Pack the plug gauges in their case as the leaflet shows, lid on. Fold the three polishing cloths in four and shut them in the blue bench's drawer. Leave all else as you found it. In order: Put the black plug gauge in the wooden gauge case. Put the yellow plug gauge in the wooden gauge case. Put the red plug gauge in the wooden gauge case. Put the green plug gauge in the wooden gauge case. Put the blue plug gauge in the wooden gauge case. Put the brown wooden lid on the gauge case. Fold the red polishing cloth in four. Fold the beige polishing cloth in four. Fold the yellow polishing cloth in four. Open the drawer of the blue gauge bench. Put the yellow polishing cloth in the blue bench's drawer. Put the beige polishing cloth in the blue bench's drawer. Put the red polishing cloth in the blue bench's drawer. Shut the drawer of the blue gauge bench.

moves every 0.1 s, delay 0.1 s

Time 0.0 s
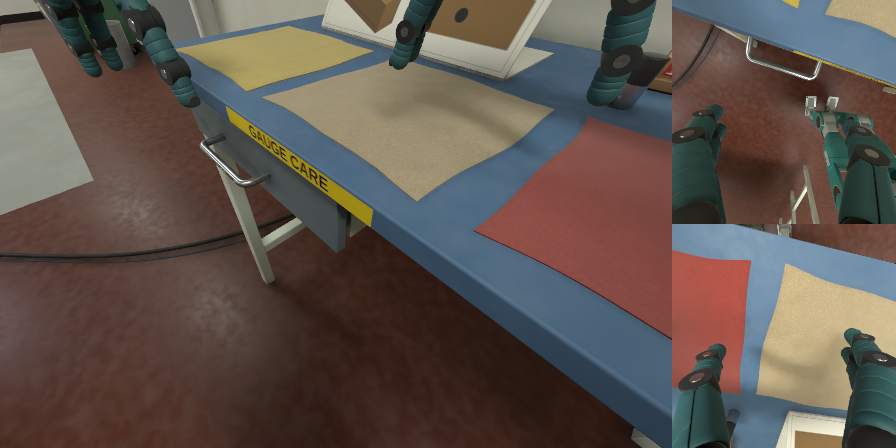C548 R533518307500600499417501555126t500425646i512574647m488574647e585455253 L454522320500600499583500444126t500575645i512426647m488426647e382454301 E534548

hold
E491490
E470465
E442431
E417401
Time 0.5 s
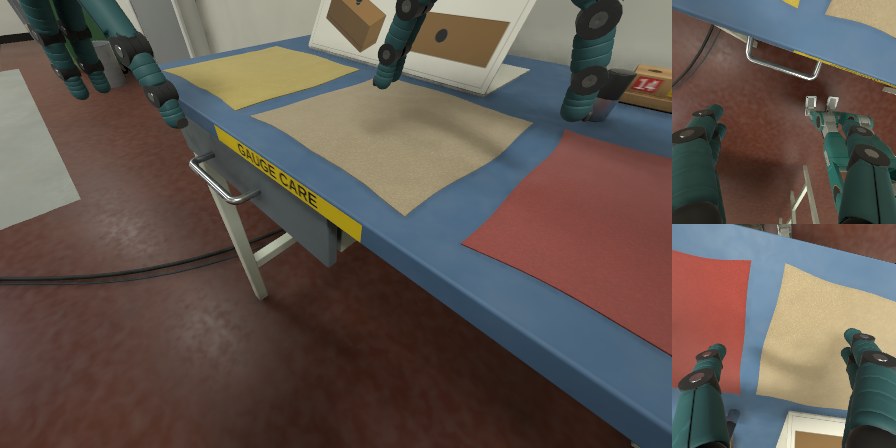C541 R525520308500600499411501546126t500425646i512574647m488574647e582457260 L444525313500600499588500453126t500575645i512426647m488426647e375456287 E528541

E403385
E405387
E422408
E451443
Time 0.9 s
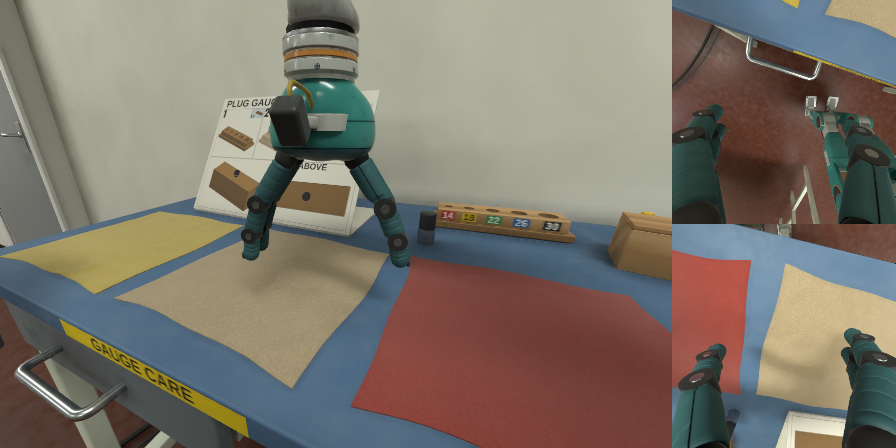C514 R492531308501600500400501508126t500425646i512574647m488574647e564468286 L416536282500600500600500491126t500575645i512426647m488426647e362468231 E505514

hold
hold
hold
hold
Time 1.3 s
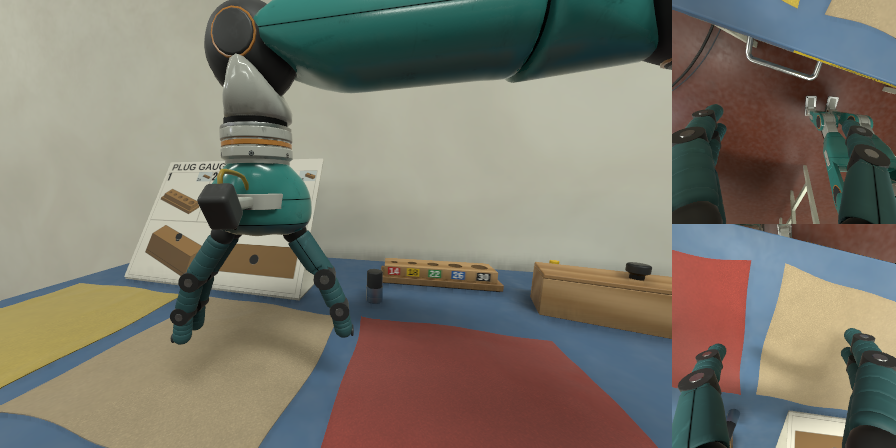C509 R485534307501600500400501500126t500425646i512574647m488574647e558471291 L412538275500600500600500500126t500575645i512426647m488426647e363470219 E500509

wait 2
E498500
E482503
E453509
E419515
E390520
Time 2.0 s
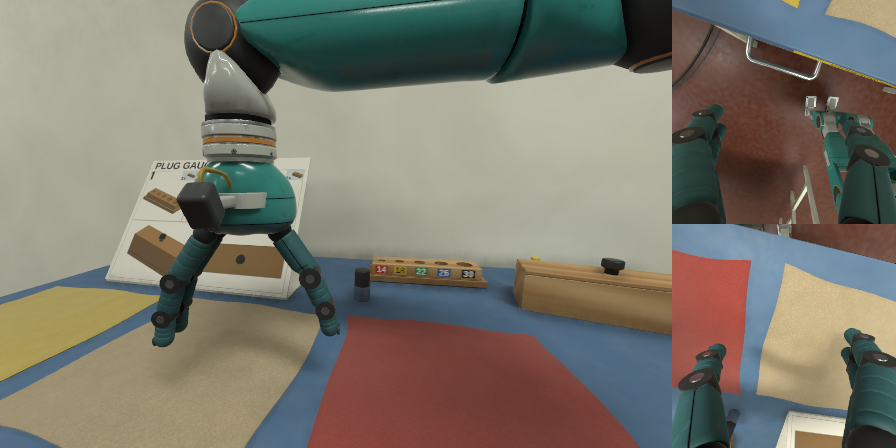C510 R477533305501600500401501489126t500425646i512574647m488574647e551470297 L407538264500600500599500511126t500575645i512426647m488426647e364469204 E494510

E376523
E378523
E398519
E432513
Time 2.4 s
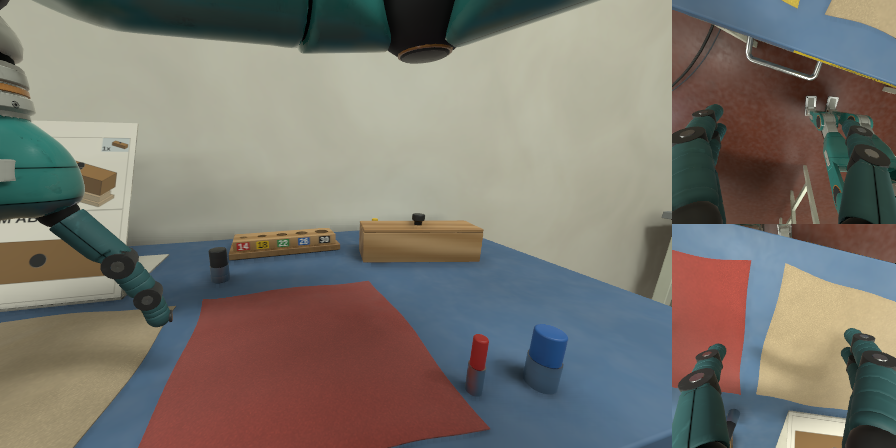C515 R441531282501600500419501441126t500425646i512574647m488574647e510468311 L400535212501600500581500558126t500575645i512426647m488426647e393467138 E464515

hold
hold
hold
hold
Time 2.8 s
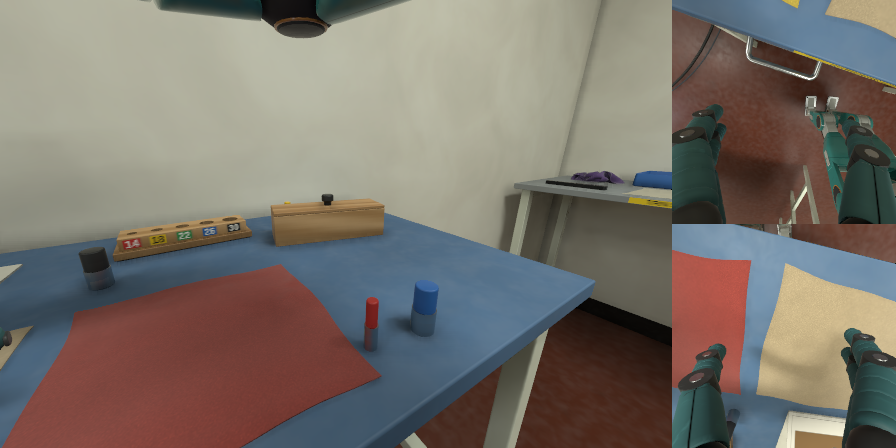C517 R433530270501600500430501428126t500425646i512574647m488574647e495467311 L404535195501600500570500571126t500575645i512426647m488426647e410466121 E454517

hold
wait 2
E509499
E528498
E557496
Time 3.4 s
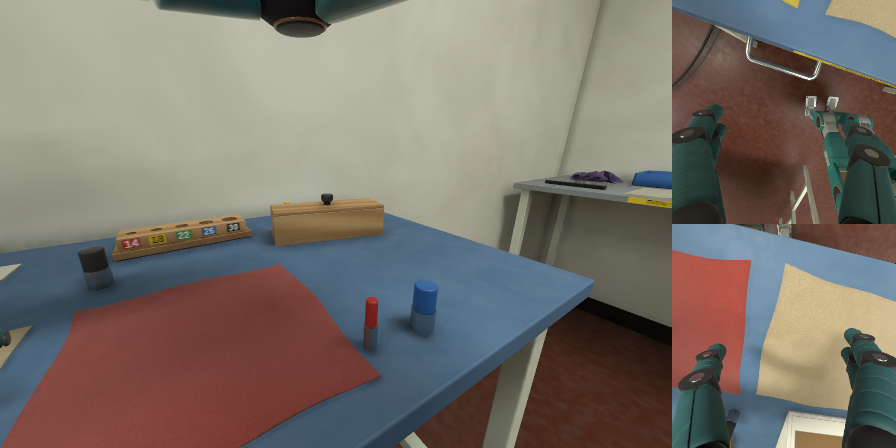C517 R434530273501600500428501431126t500425646i512574647m488574647e498467312 L403535198501600500573500569126t500575645i512426647m488426647e406466124 E456517

E588495
E616493
E638492
E653490
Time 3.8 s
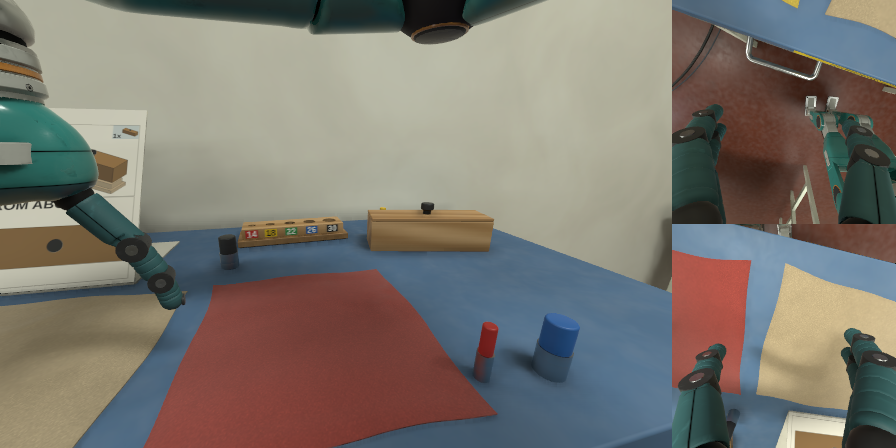C515 R461531298501600500405501469126t500425646i512574647m488574647e535468305 L401535244500600500595500531126t500575645i512426647m488426647e372467176 E482516

E660490
E660490
E650491
E633492
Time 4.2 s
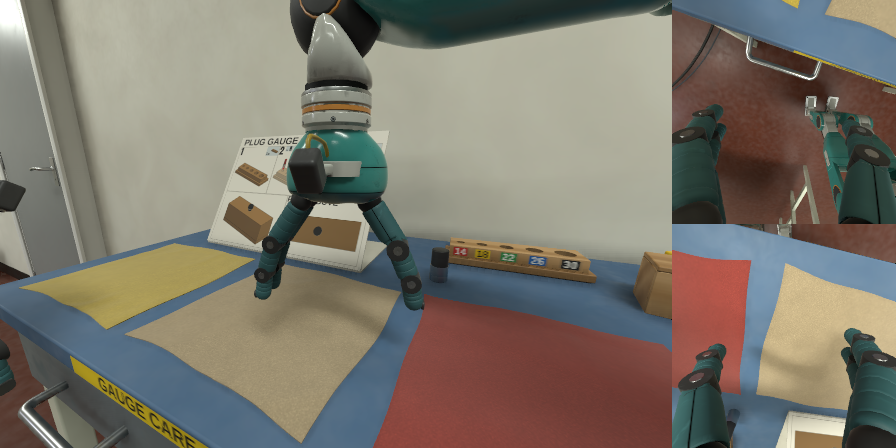C513 R516532308501600499407501536126t500425646i512574647m488574647e578469266 L436536304500600499593500463126t500575645i512426647m488426647e370468270 E521513

E609493
E579495
E547497
hold
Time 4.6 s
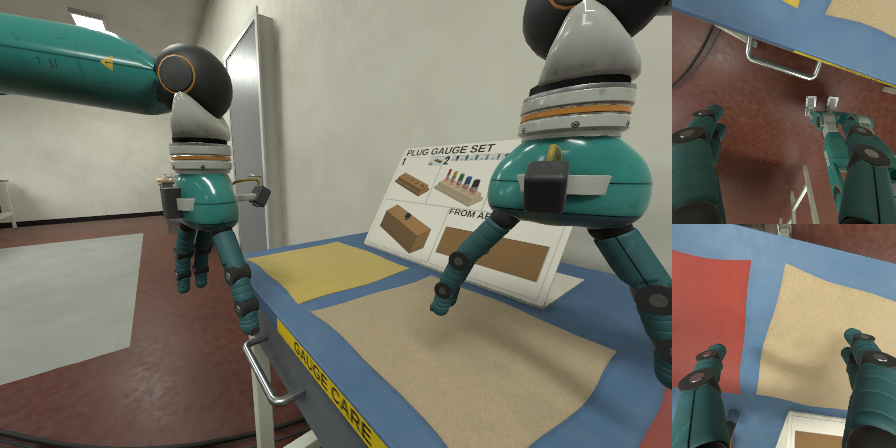C512 R547533296500600499428501570126t500425646i512574647m488574647e588469234 L471537324500600499571500430126t500575645i512426647m488426647e398469319 E544512

hold
hold
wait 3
B500500501
B504501509
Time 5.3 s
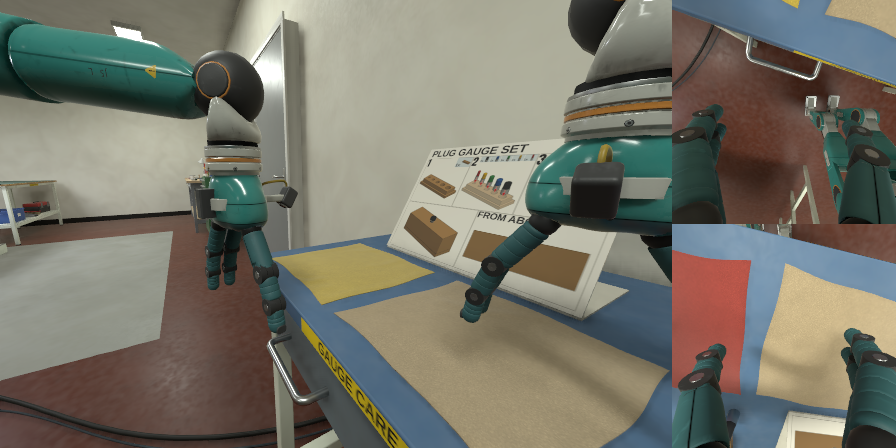C511 R549533294500600499430501572126t500425646i512574647m488574647e588469231 L474537325500600499569500428126t500575645i512426647m488426647e400469322 E546512

B511503524
B519505541
B525508554
B529509563
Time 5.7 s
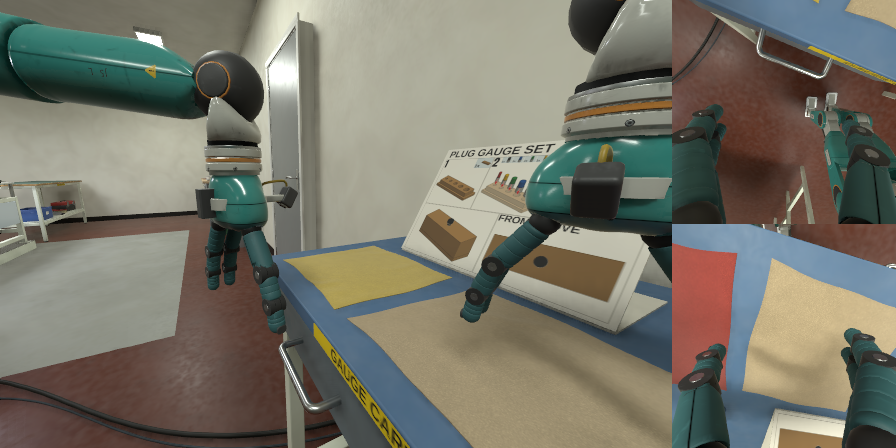C511 R549533295500600499430501572126t500425646i512574647m488574647e589470235 L474537325500600500569500428126t500575645i512426647m488426647e399469321 E546512

B530510567
B529509566
B527508559
B522507549
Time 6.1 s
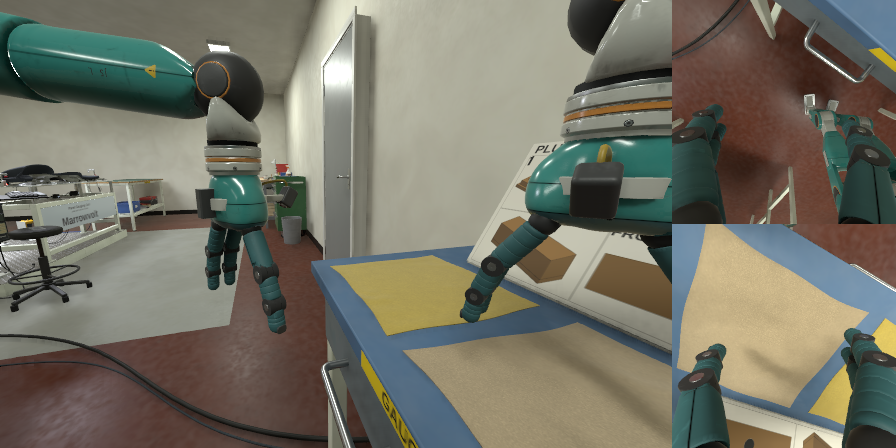C512 R549533294500600499430501572126t500425646i512574647m488574647e589469234 L474537325500600499569499428126t500575645i512426647m488426647e399469321 E546512

B515505535
B508502518
hold
hold
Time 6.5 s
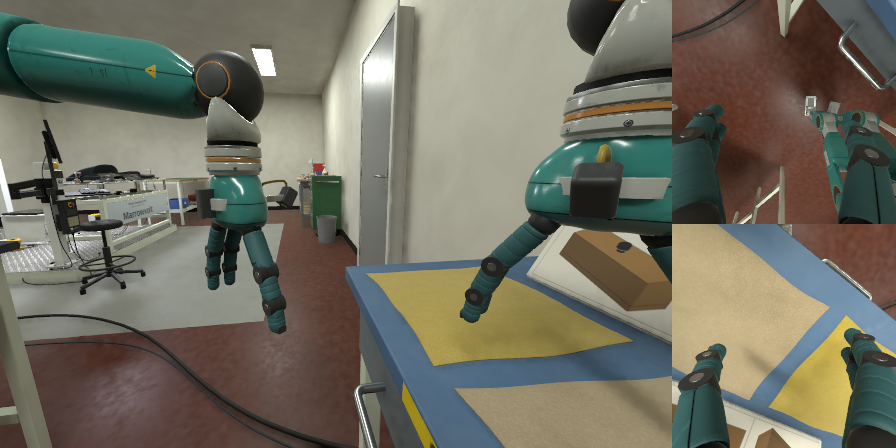C512 R549533294500600499430501572126t500425646i512574647m488574647e588469231 L474537325500600499569499428126t500575645i512426647m488426647e400469321 E546512

hold
hold
hold
E492500
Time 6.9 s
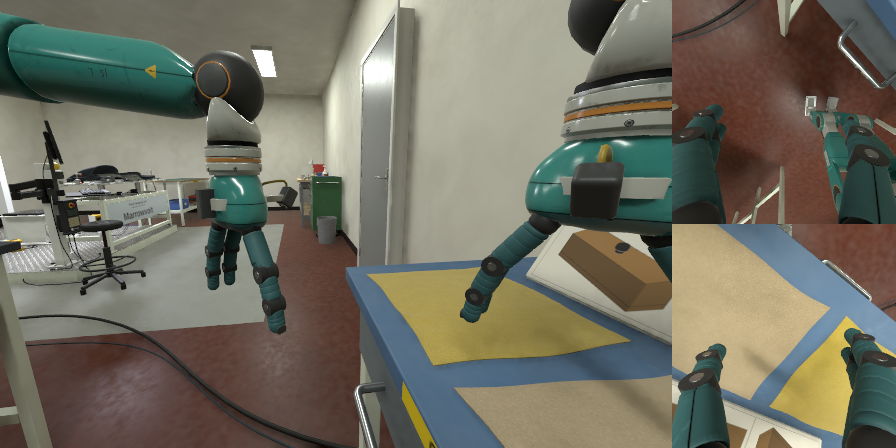C511 R549533294500600499430501572126t500425646i512574647m488574647e589469231 L474537325500600499569500428126t500575645i512426647m488426647e400469322 E546512

E473501
E446502
E415503
E387503
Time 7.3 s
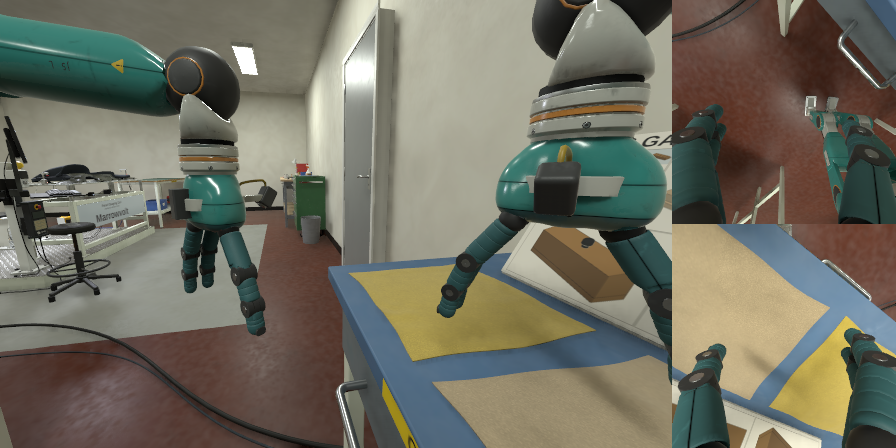C512 R539532300500600499421501561126t500425646i512574647m488574647e587469243 L461537320500600499578500438126t500575645i512426647m488426647e388469307 E538512

E364504
E348504
E340505
E340505
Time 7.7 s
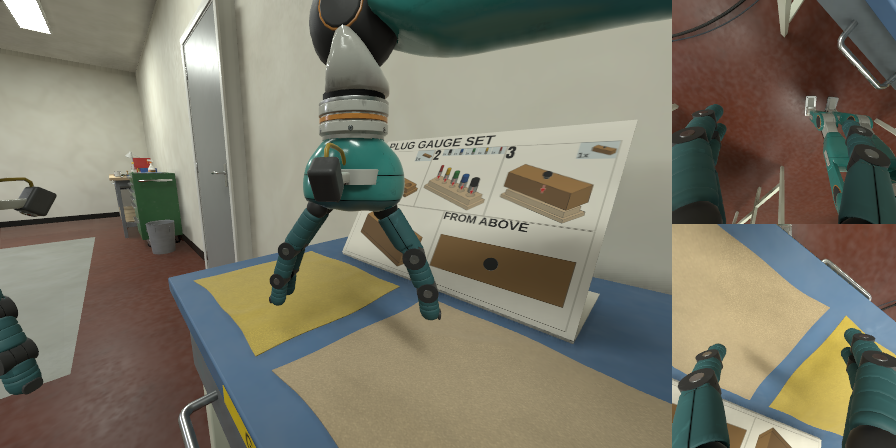C513 R492532308501600500400501507126t500425646i512574647m488574647e563469287 L415537281500600500600500492126t500575645i512426647m488426647e362468230 E504513

E349505
E365504
E389503
E418502
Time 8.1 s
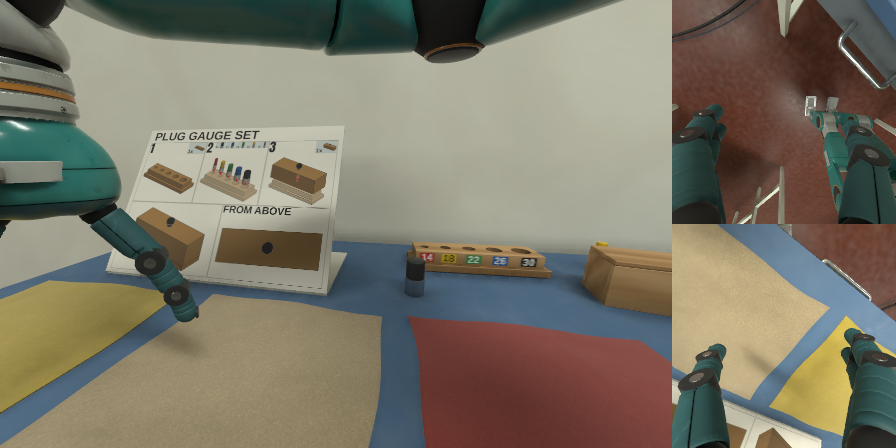C514 R444532285501600500416501446126t500425646i512574647m488574647e514468311 L400536218501600500584500554126t500575645i512426647m488426647e388468144 E467514

E450502
hold
hold
hold
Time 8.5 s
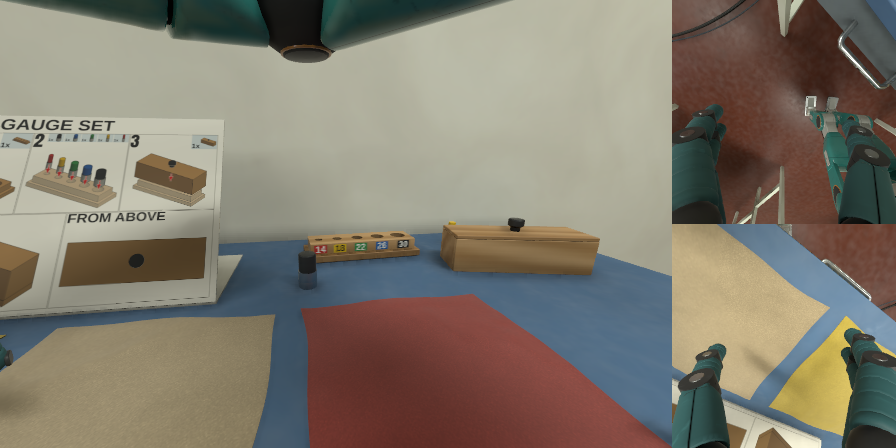C514 R433531270501600500430501428126t500425646i512574647m488574647e495468311 L404536195501600500570500571126t500575645i512426647m488426647e409468121 E454514

hold
hold
hold
R505499502500503500500t500503500i500497500m500497500
R511497505500506500500t500512500i500489500m500489500
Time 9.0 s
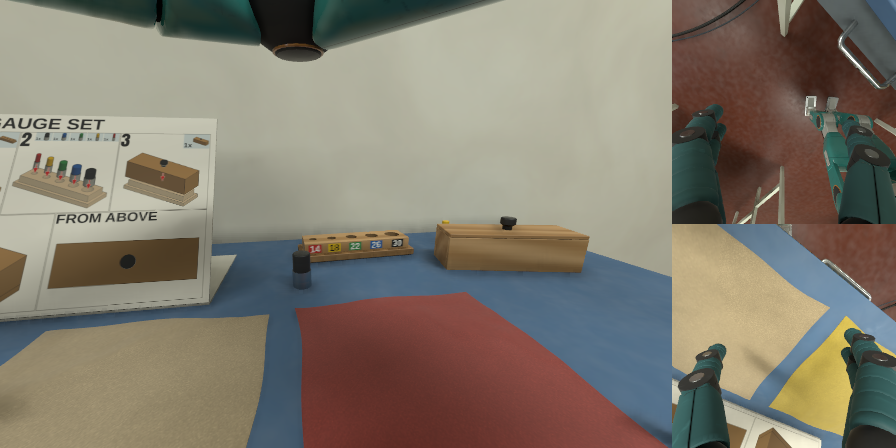C514 R433531270501600500429501429126t500426646i512573647m488573647e495468312 L404536194501600500570500571126t500575645i512426647m488426647e410468120 E454514

R516496508500509500500i500488500m500488500
R520495511500512500500t500510499i500489499m500489499
R524494513500515500500t500507499i500490499m500490499
R525494515500516499500t500506500i500489500m500489500
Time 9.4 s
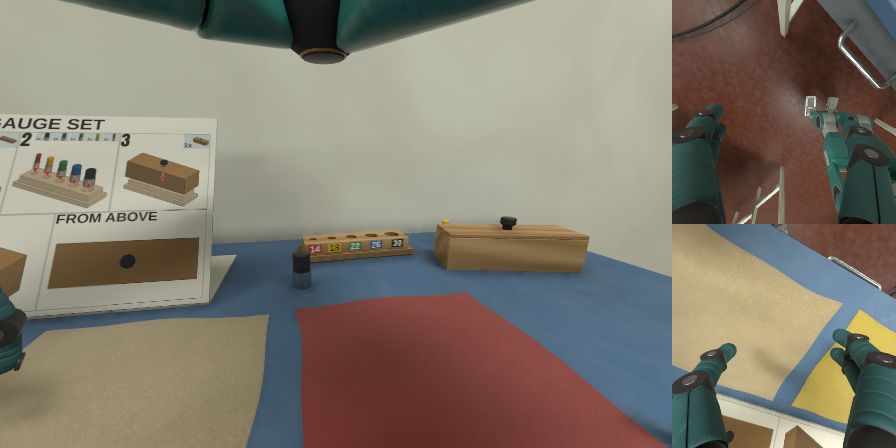C514 R442529275500600500418500443102t500439645i512558647m488558647e502467319 L404536194501600500570500571126t500575645i512426647m488426647e410467120 E454514

R525494516500516499500t500506500i500488500m500488500
R524493517500516500500t500506500i500487500m500487500
R524493517500516500500t500507500i500488500m500488500
R523494517499517499500t500508500i500488500m500488500e525492514
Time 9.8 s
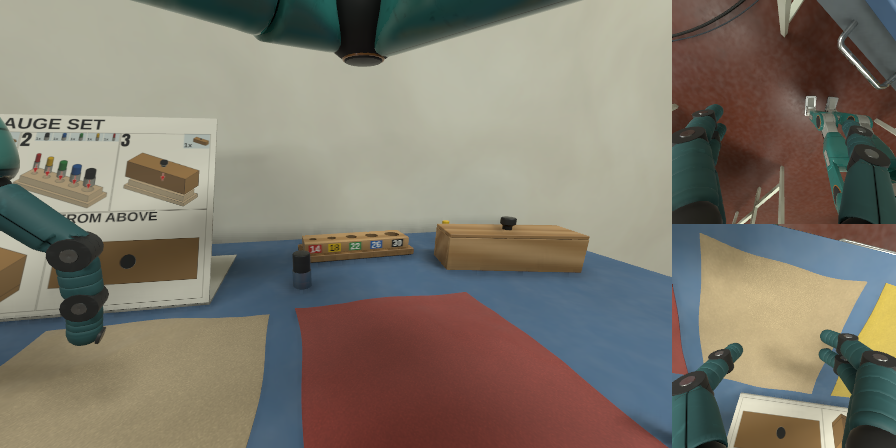C514 R452526282500600501407500464080t500446645i512544646m488544646e513465326 L404536194501600500570500571126t500575645i512426647m488426647e410467120 E454514

R522495517499517499500t500509500i500495500m500495500
R521495518500516500500t500509500i500495500m500495500
R521496517500516500500t500509500i500497500m500497500
R520495518500516500500t500509500
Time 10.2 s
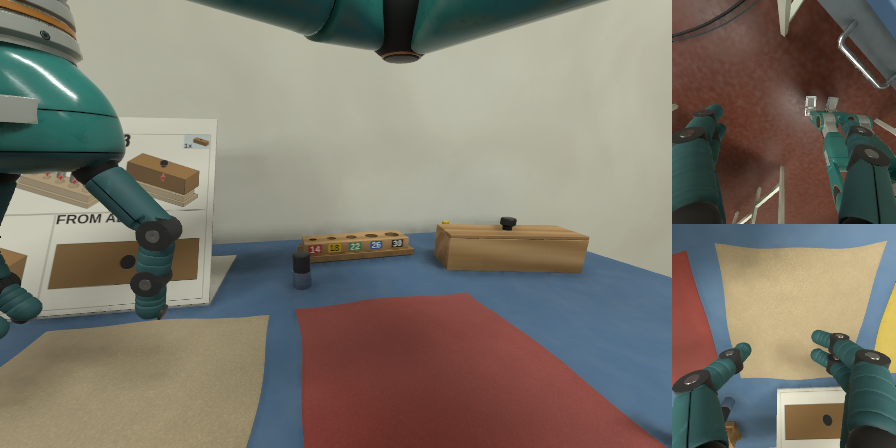C514 R462524290500600500401500489063t500457646i512537647m488537647e524462332 L404536194501600500570500571126t500575645i512426647m488426647e410468120 E454514

R518496518500516499500t500505499i500493499m500493499
R518497518500516499500t500502500i500499500m500499500
R517497518500516500500t500506500i500496500m500496500
R517497519500517500500t500502500i500502500m500502500
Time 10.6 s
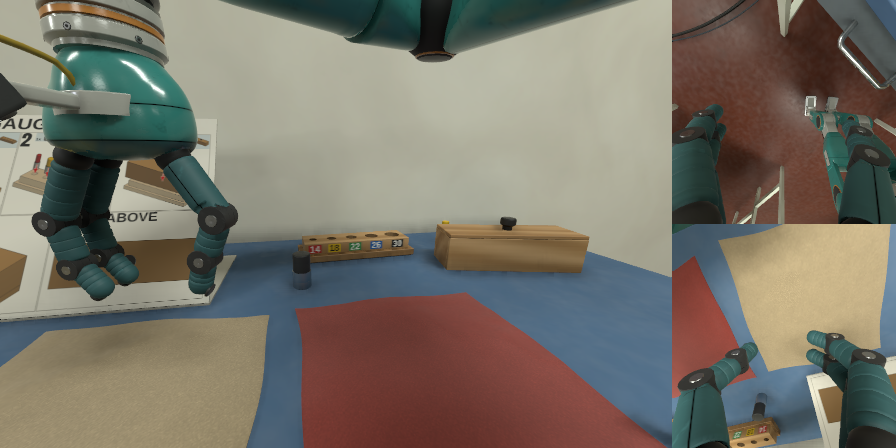C514 R470522298500600500401500513053t500463645i512533646m488533646e535461335 L404536194501600500570500571126t500575645i512426647m488426647e410468120 E454514

R516498518500517500500t500501500i500502500m500502500
R515499518500516500500
R514500518500516500500
R514500518500516499500
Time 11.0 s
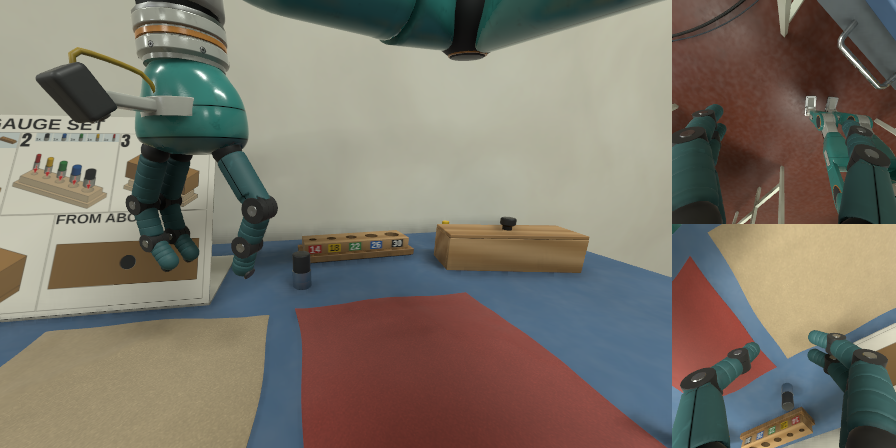C514 R476522306500600500407500538054t500464645i512535646m488535646e545460337 L404536194501600500570500571126t500575645i512426647m488426647e410468120 E454514

R513500519500516499500
R512500521500516500500e520495501
R511500522500517500500
R510499522500517500500
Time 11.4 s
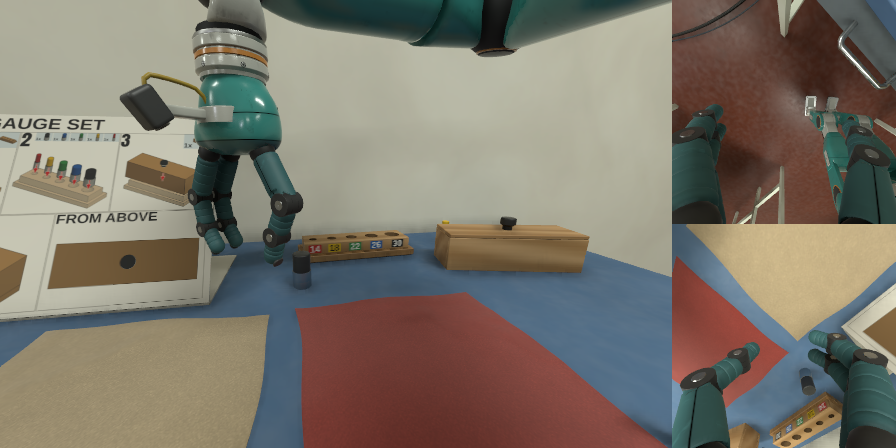C514 R482522314500600500420501560054t500464645i512535646m488535646e553459337 L404536194501600500570500571126t500575645i512426647m488426647e410467120 E454514

R509499522500516500500
R509500523500516500500
R508500524500516500500
R507500525500516500500
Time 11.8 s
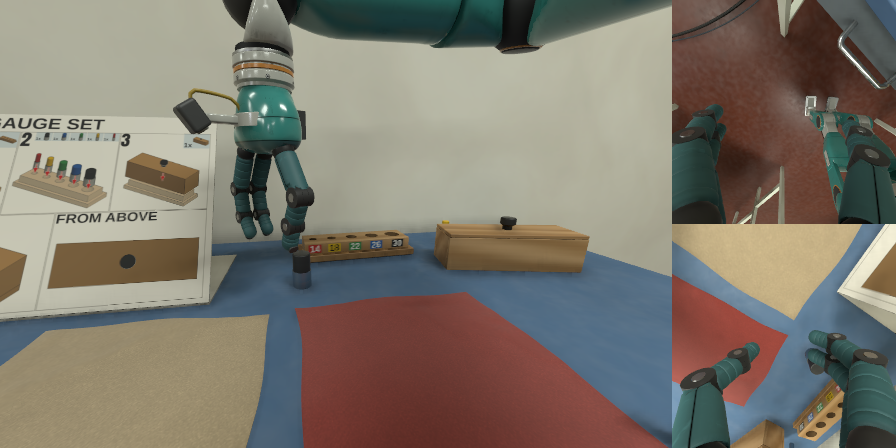C514 R485522325500600499437501577054t500464645i512535646m488535646e559458337 L404536194501600500570500571126t500575645i512426647m488426647e410467120 E454514

R506500525501516500500
R505500526501517500500
R505500527500517500500
R504500526500516500500
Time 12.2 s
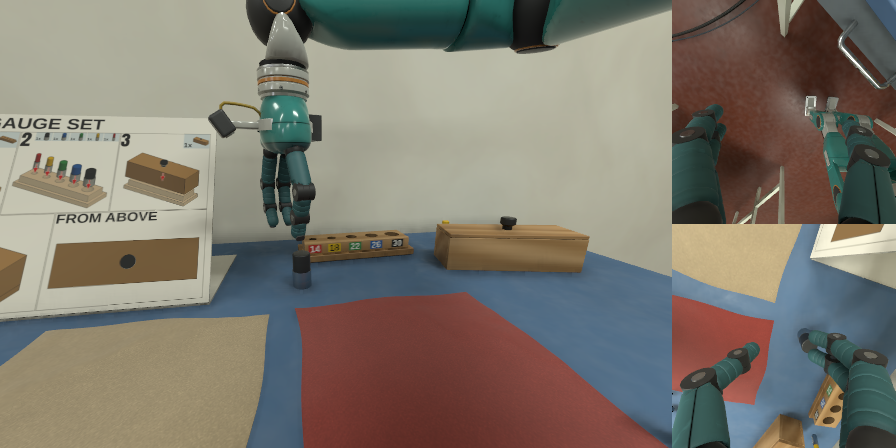C514 R488522336500600500458500591054t500464645i512535646m488535646e563458337 L404536194501600500570500571126t500575645i512426647m488426647e410467120 E454514

R503500524500515500500
R502500522500513500500
R501500517500510500500
R501500512501507500500
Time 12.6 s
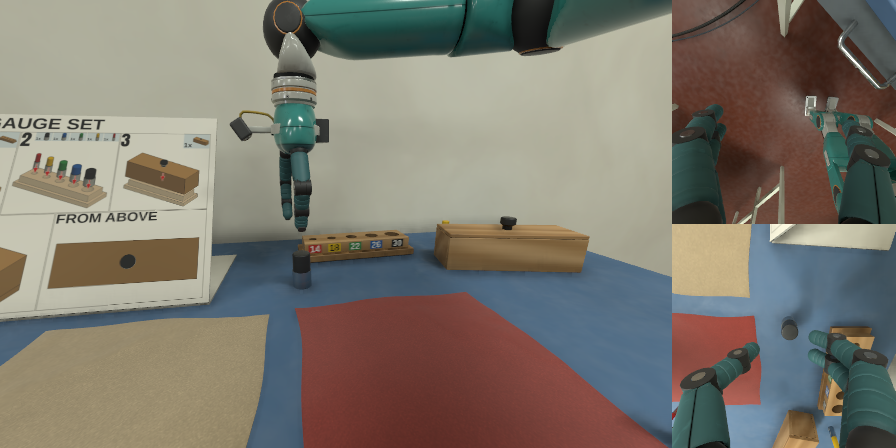C514 R489522345500600499477501597054t500464645i512535646m488535646e563459337 L404536194501600500570500571126t500575645i512426647m488426647e410467120 E454514

R500500506501504500500
R500500502
hold
hold
R500504500e499499500
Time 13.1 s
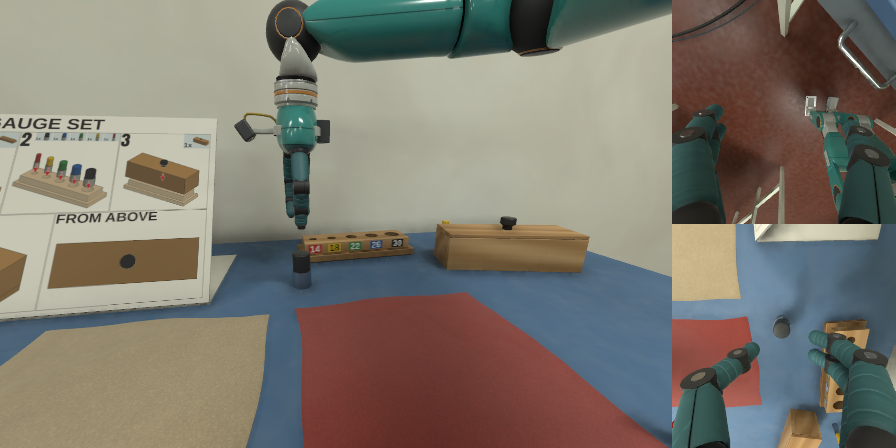C514 R489522347500600500480500598054t500464645i512535646m488535646e563459337 L404536194501600500570500571126t500575645i512426647m488426647e410467120 E454514

R500508500e500499500
R500513500
R500516500
R500520500
